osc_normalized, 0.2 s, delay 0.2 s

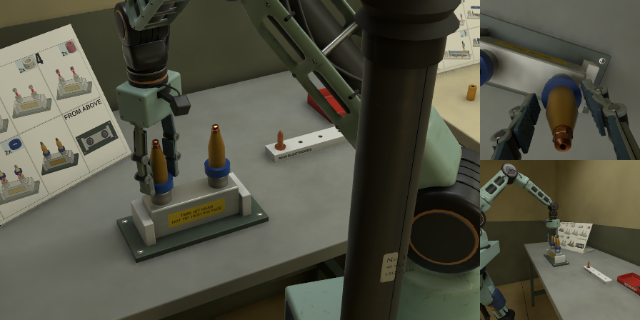R 468 288 128, -1 0 -100, -72 70 0, 56. Base. Camera -476 335 775, 82 -17 -55, -21 -98 -2

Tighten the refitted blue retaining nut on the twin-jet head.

[0.000, 0.004, -0.003, 0.005, -0.002, 0.686, 0.19, 0.000, 0.000, 0.000]
